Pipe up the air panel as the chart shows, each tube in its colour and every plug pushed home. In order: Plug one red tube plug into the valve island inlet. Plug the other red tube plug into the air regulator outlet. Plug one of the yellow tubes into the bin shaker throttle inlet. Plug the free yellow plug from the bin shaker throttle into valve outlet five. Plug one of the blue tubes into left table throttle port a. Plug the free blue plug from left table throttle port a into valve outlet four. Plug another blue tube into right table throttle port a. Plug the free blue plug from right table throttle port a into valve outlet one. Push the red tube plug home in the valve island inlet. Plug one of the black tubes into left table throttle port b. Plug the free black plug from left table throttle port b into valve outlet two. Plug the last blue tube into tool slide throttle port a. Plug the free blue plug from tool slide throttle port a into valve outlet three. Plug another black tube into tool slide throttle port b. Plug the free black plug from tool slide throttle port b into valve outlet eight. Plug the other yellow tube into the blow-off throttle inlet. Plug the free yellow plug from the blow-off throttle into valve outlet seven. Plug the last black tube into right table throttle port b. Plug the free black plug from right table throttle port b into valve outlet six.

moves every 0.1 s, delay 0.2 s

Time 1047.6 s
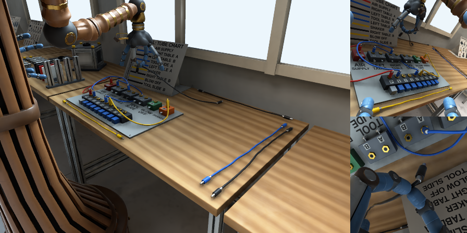C527 R458580564500600500541500591000t500491666i621500675m501510666r379500674e401528479 L337564544598498518504405468196t500610679i610500679m500391679r391500679e287495455

R478504510500497501500
R480504509500498501500
R483504508501498500500
R484504507501497500500
R485505505500497500500
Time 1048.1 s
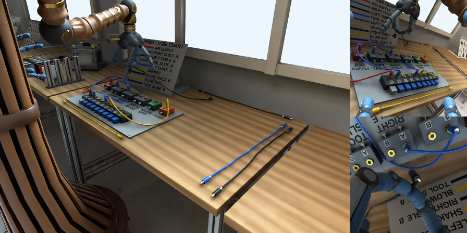C527 R446582571499600499538501593000t500491666i621500675m501509666r379500674e397526481 L337564544598498518504405468196t500610679i610500679m500391679r391500679e287495455

R486507504500498500500
R486509503501498500500
R487511503501497501500
R488512503500497501500e495499500
R490512502500498500500
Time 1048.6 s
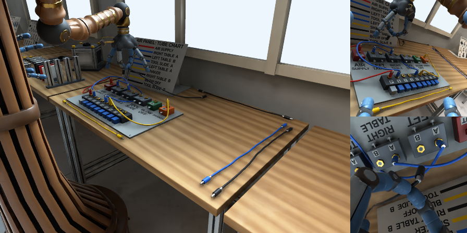C527 R438586574500600500533500594000t500491666i621500675m500509666r379500674e395526480 L337564544598498518504405468196t500610679i610500679m500391679r391500679e287495455

R492511502500498500500
R496510501500498500500
R499510500
R501509499501499500500
R501509499
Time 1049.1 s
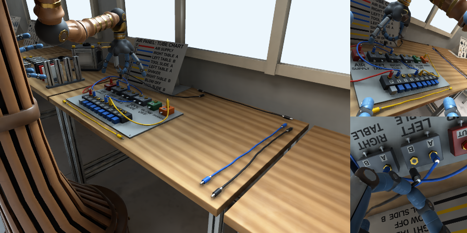C527 R432593576500600499529501596000t500491666i621500675m500509666r379500674e394526480 L337564544598498518504405468196t500610679i610500679m500391679r391500679e287495455

R501509499
R501508499
R500505498
R500503498
R500502499
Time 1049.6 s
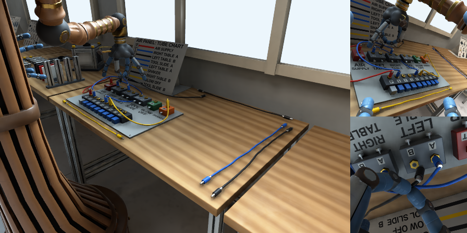C527 R433598576500600500528500596000t500491666i621500675m500509666r379500674e395526480 L337564543598498518504405468196t500610679i610500679m500391679r391500679e287495455

hold
hold
hold
R501499499
hold
